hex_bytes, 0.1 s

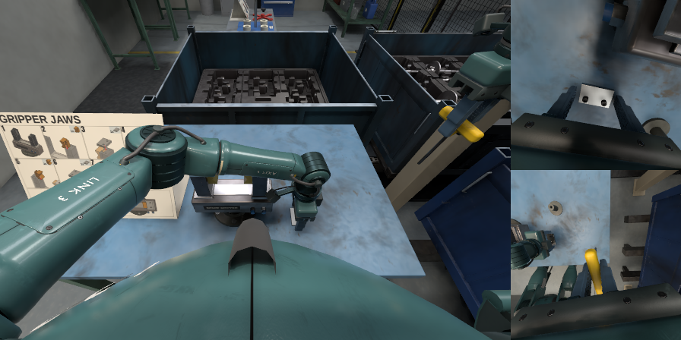R 354 236 291, 0 100 0, 98 0 18, 16. L 122 550 280, 0 100 0, 1 0 100, 68. Base. Head -1 51. Camera 567, 0 77 63, 100 0 0

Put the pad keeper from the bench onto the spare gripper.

800800800800800800FFF800800800800800800626800800800800800
